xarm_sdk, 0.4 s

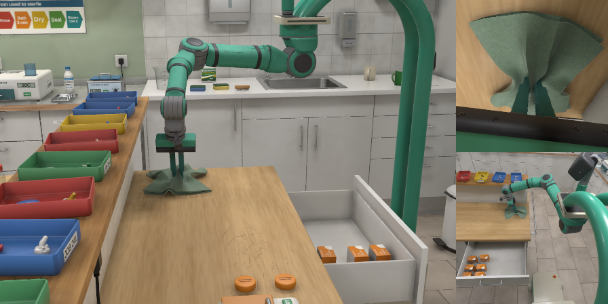R 547 377 902, -1 -31 -95, 100 -5 1, 12. Camera 502 2066 1507, -7 -95 -29, -100 8 -1
arm.set_servo_cartesian([546.8, 377.1, 902.1, 179.5, 18.0, 87.1])
arm.set_gripper_position(80)

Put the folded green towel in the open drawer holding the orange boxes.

arm.set_servo_cartesian([523.5, 379.8, 941.8, 177.5, 17.9, 88.5])
arm.set_gripper_position(41)
